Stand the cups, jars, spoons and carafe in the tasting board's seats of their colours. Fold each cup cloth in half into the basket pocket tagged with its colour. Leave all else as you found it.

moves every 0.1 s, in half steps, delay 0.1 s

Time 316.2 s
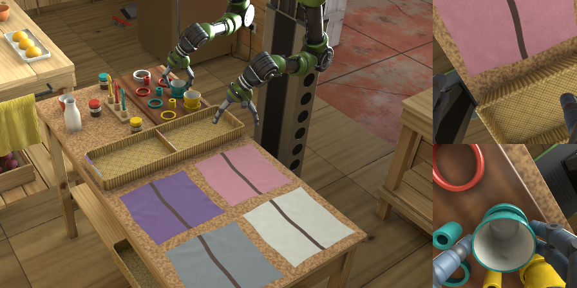C538 R472781709499600500600501509060t500459645i512535647m488536647e536732783 L528766625495600498400495492126t500575645i512426647m488426647e605732689

Rt500488500i500515500m500515500
Rt500492500i500513500
hold
Rt500499500
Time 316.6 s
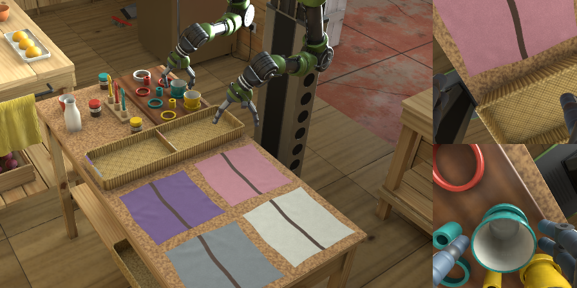C538 R472781709499600500600501509083t500448645i512549647m488549647e536732783 L528766625495600498400495492126t500575645i512426647m488426647e605732689

hold
hold
R502482500
R502464500
R502446502
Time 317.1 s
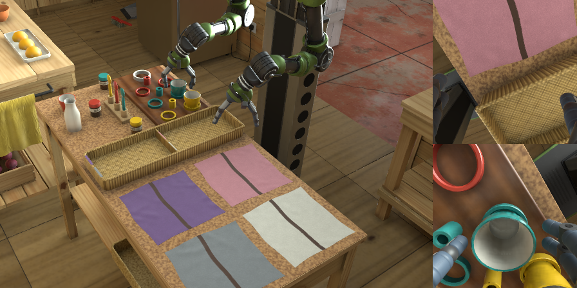C538 R472779709499600500600501509087t500447645i512551646m488551647e536732783 L528766625495600498400495492126t500575645i512426647m488426647e605732689

R500440502i500501500m500501500
R491440505500502500500
R479442508500504500500t500498500i500502500m500502500
R456446516500508500500
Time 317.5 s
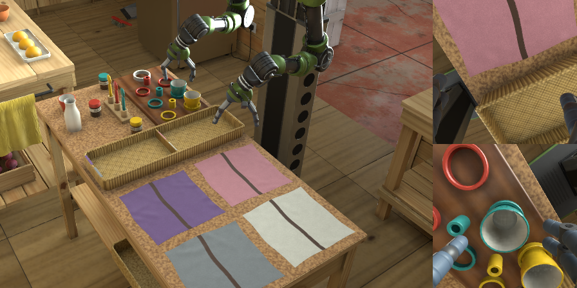C538 R471770709499600500600501508088t500447645i512552646m488552647e535733782 L528766625495600498400495492126t500575645i512426647m488426647e605732689

R436446522500510500500t500498500i500502500m500502500
R413450528500514500500
R397452533500514500500t500498500i500502500m500502500
R387456534502516500500
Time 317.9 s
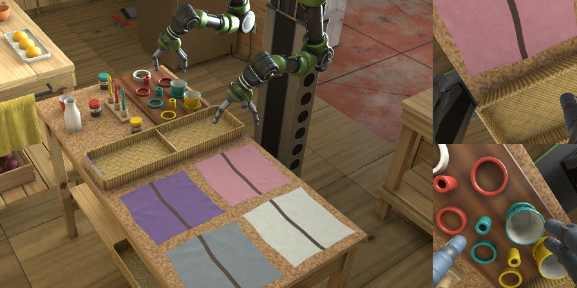C538 R461762713500600499600500502091t500445645i512554647m488554647e535735773 L528766625495600498400495492126t500575645i512426647m488426647e605732689

R383460534502516500500
R385470530502514500500i500501500
R389478526500512502500
R396484519500512502500
